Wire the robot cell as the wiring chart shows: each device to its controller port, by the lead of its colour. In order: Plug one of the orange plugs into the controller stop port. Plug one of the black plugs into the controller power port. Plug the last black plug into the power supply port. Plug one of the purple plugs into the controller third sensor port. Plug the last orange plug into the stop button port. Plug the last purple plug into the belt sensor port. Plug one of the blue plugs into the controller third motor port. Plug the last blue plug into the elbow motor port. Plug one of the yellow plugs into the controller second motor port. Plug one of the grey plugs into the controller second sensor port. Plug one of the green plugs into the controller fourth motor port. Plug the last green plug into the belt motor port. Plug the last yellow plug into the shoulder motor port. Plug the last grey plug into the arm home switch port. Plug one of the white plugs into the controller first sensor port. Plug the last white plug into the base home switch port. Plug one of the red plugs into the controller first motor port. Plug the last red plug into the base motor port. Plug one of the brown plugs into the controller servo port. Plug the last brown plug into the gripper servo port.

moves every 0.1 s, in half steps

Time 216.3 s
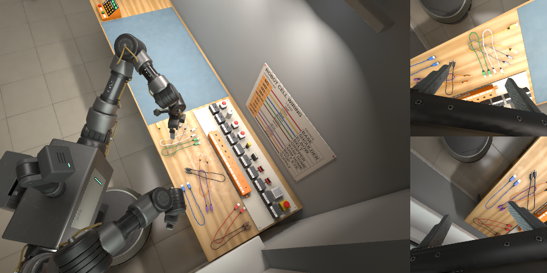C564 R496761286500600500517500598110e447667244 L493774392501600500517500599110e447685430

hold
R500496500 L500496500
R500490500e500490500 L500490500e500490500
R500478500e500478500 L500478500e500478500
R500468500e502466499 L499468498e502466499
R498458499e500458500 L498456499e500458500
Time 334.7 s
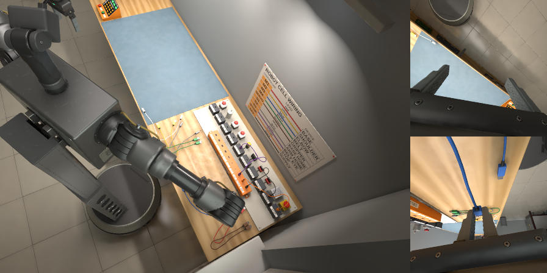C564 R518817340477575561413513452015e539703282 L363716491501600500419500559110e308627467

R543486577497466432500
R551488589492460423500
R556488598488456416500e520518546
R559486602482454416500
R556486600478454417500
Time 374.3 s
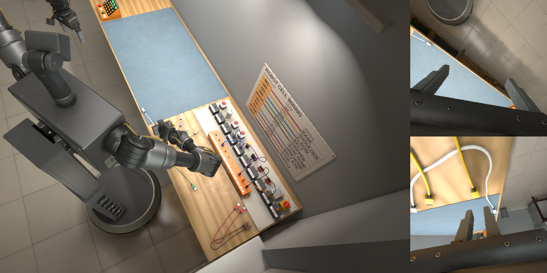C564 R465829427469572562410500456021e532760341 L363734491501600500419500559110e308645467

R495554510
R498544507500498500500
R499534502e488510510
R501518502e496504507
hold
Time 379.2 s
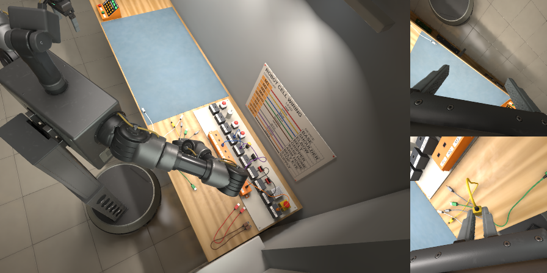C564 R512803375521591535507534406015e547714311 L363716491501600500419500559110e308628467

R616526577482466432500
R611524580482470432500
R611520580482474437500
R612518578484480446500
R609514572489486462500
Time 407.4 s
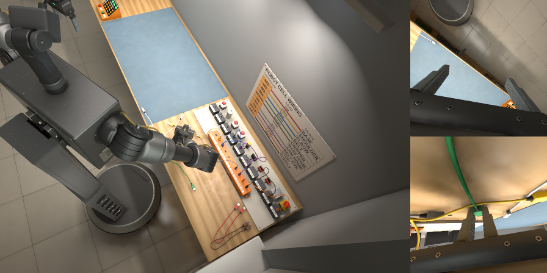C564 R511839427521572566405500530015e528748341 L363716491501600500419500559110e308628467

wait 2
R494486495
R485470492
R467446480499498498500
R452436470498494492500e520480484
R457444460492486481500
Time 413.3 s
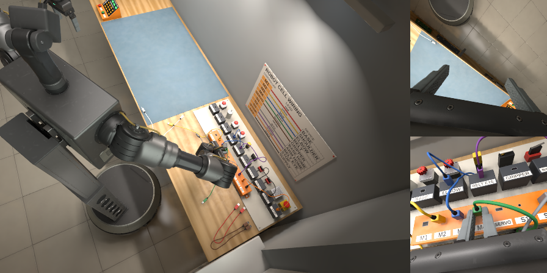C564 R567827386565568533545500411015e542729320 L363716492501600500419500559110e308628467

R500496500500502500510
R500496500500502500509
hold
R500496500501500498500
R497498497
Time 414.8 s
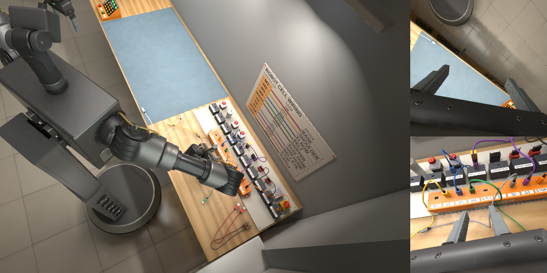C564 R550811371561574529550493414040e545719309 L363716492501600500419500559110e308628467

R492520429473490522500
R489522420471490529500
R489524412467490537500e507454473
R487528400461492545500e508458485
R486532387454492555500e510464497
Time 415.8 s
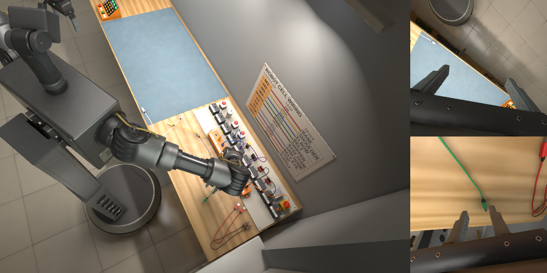C564 R543822326482594472570492429040e549709309 L363716491501600500419500559110e308628467

R483504442456500563500
R487502464471500544500
R492500479483500526500
R497500488491500513500
hold
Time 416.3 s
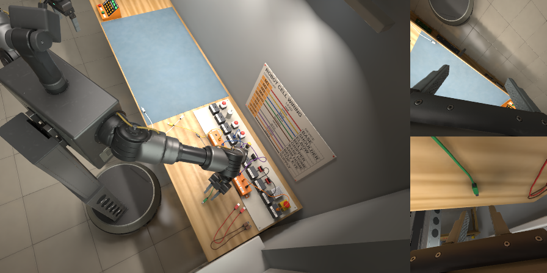C564 R540823317453574453571500430040e547720328 L363716492501600500419500559110e308628467

hold
hold
hold
L500504500
R499498502e507496494 L500510500e500510500
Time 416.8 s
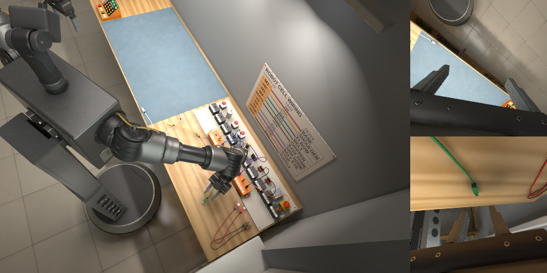C564 R540823317453574452571500430040e546721329 L363716492501600500419500559110e308628467

Re509498487 L499520498e500520500
R500498500e511502480 L500528500e499530498
Re510506478 L500532500e499534498
Re512508476 L500538500e500540500
Re510510476 L500542500e500542500
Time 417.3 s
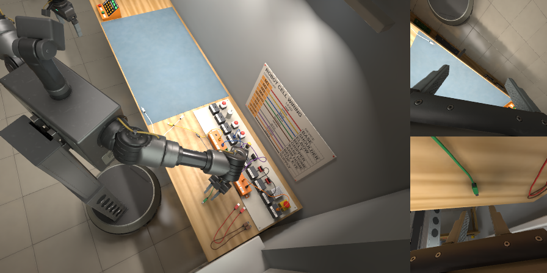C564 R540823318453574453571500430040e549722325 L363724491501600500419500559110e308635467

Re510512476 L500542500e500544500
Re508512479 L498540501e500540500
Re505512482 L500536500e500536500
R500500500e504510486 L500530500e500530500
R500502500e504508491 L500522500e500522500
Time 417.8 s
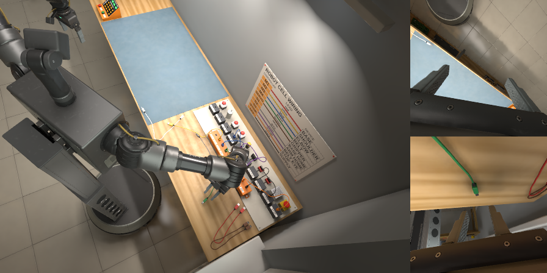C564 R540823318453574453571500430040e550724320 L363733492501600500419500559110e308644467

L500512500
hold
hold
hold
R498504499500500500483
R495512497498500501500
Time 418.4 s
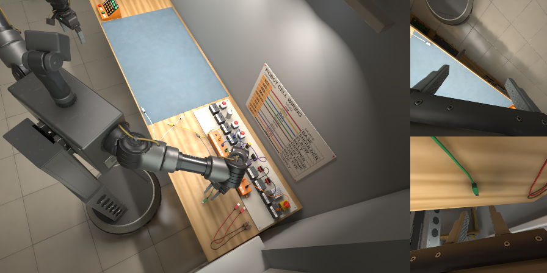C564 R540823317453574453571500430036e551725319 L363734492501600500419500559110e308645467

R492522494495500504500
R489536491492500507500e494528543
R488548489492500509500e495538560 L500500500
R491554492492500507500e487544562
R494556493493500506500e480552554
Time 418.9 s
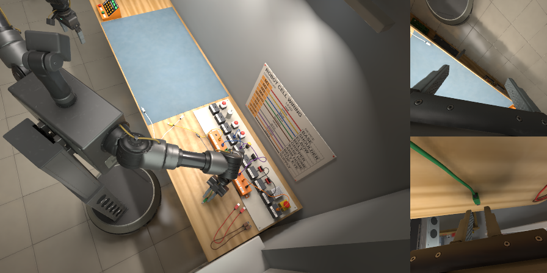C564 R538833316449568448571500430023e549732329 L363734492501600500419500559110e308645467

R494546495
R497536497
R499520498
hold
hold
R501500502500500500477
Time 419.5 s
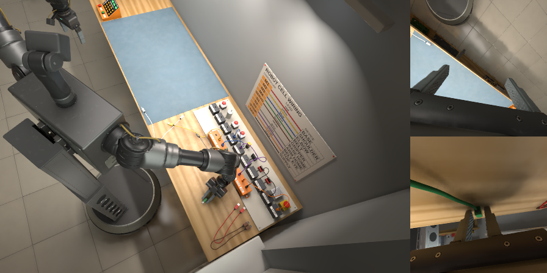C564 R537839315448567447571500430023e546739335 L363734491501600500419500559110e308645467

hold
R500500500
hold
hold
hold
hold
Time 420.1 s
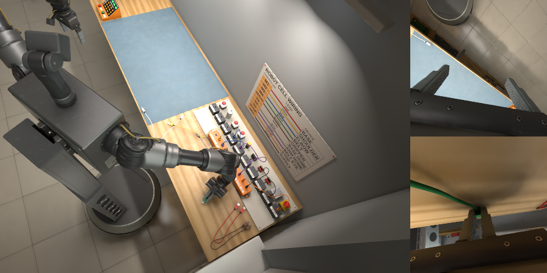C564 R537839315448567447571500430011e546740335 L363734491501600500419500559110e308645467

hold
R500484500
R500464500
R501428504
R500404508502500501500e529414458
R499398525509498502500e528408461
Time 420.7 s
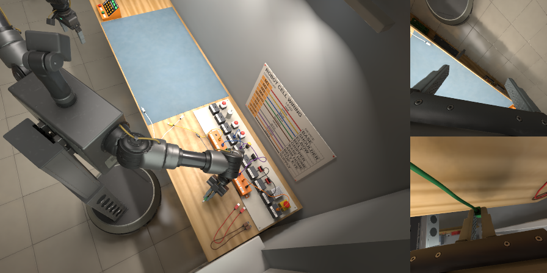C564 R538828316448568448571500430011e550729329 L363734491500600500419500559110e308645467

R496410545518494503500e522420469
R497438574529490506500e511438480
R500462600542486509500e508458491
R502474629554480507500
R502474649562476505500
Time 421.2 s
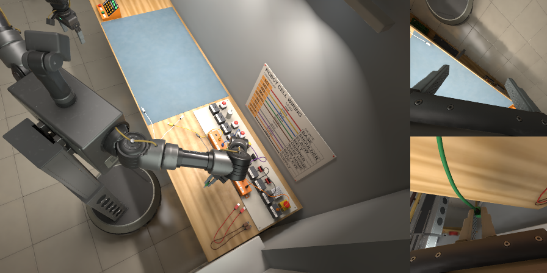C564 R537814334450578463577521440011e553714324 L363734491501600500419500559110e308645467

R501470662565474502500
R500470665567472501500
R501468668568470497500
R501468668567470495500
R502466670566470491500
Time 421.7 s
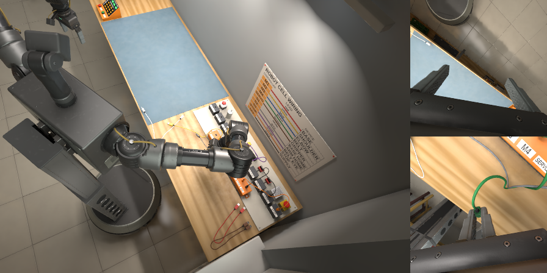C564 R537807369454589493587542474011e554710326 L363734491501600500419500559110e308645467

R503468668566470489500
R508468664564472485500
R518470661565470481500
R537474656564472477500
R556478655564472475500
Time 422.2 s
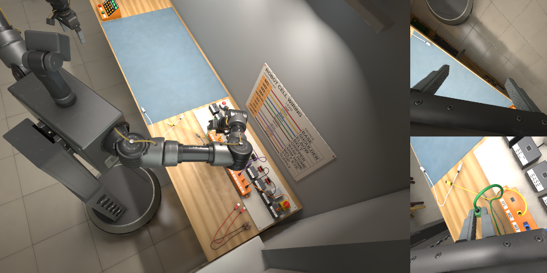C564 R540799412462587533592532522011e553711334 L363734491501600500419500559110e308645467

R579484648557476475500
R589492634550480477500
R588506610540484480500
R572524581528490483500
R550554550516496489500
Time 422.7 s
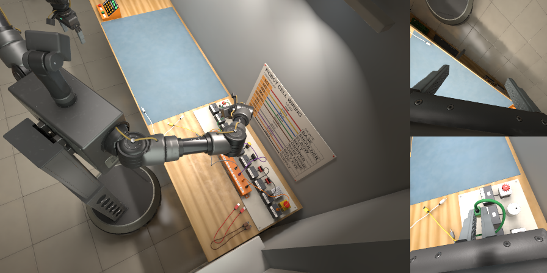C564 R559798441468575558590504544011e550717351 L363734492501600500419500559110e308645467

R529578529
R514596511501500498500
R505596503
R501578498
R501552498
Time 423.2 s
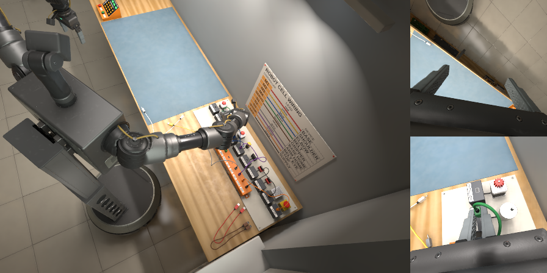C564 R563817445469574560589501545011e542732363 L363734492501600500419500559110e308645467

R501526498
hold
hold
R500500500
hold
R500502500
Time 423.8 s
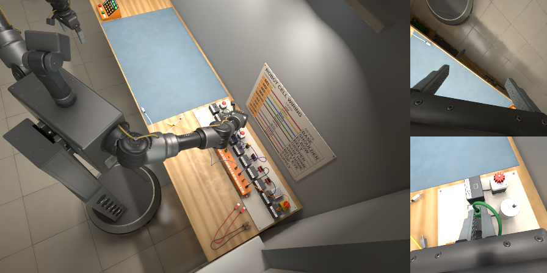C564 R563820445470574560589500545011e541734364 L363734492501600500419500559110e308645467

R501506502
R501512502
R501516502
R502516499
R500514500502500499500
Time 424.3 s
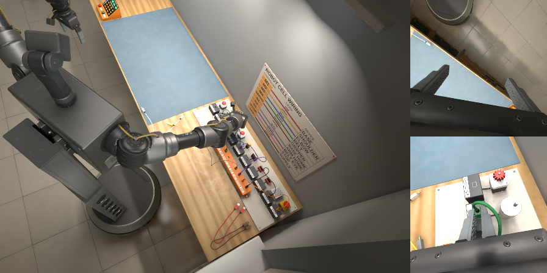C564 R563823445470574560589500545011e539737367 L363734492501600500419500559110e308645467

R499510498
R500508500
hold
hold
hold
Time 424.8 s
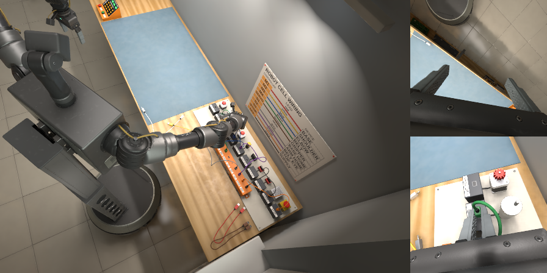C564 R563824445470574561589500545011e538738367 L363734491501600500419500559110e308645467

R500514500
R500524500
R500530500
R500532500
hold
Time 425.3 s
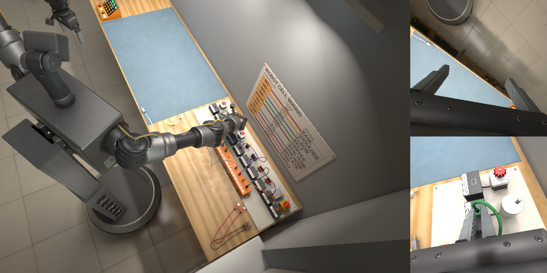C564 R563826445469573561589500545011e535741369 L362734491501600500419500559110e308645467

hold
R500514500
R500504500
R500502500
R500500500
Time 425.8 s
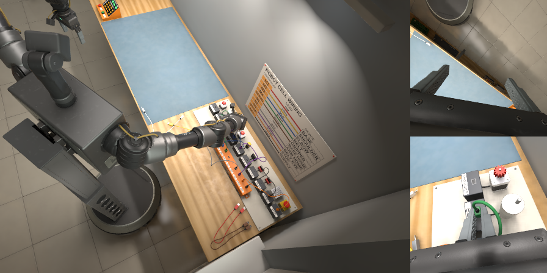C564 R563826445469573561589500545011e536740368 L363734491501600500419500559110e308645467

hold
hold
R500500500500500500513
hold
hold
hold
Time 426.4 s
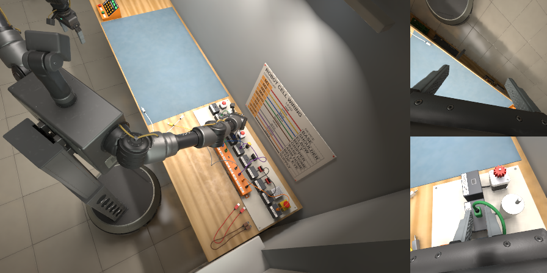C564 R563826445469574561589500545024e536740368 L363734492501600500419500559110e308645467

R499496498
R502486493
R509470481
R524440455
R536412431498500501500
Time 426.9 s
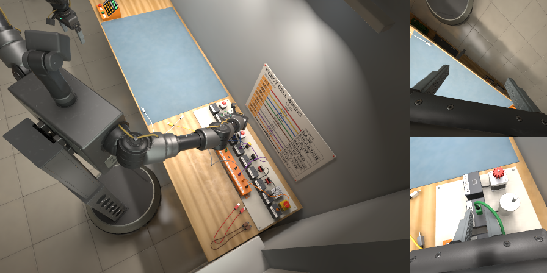C564 R564821442470574560589500545024e542734362 L363734492501600500419500559110e308645467

R544390414499502502500
R538386416496504507516
R519404436490514517500
R492432465483522528500
R461466488473536543500
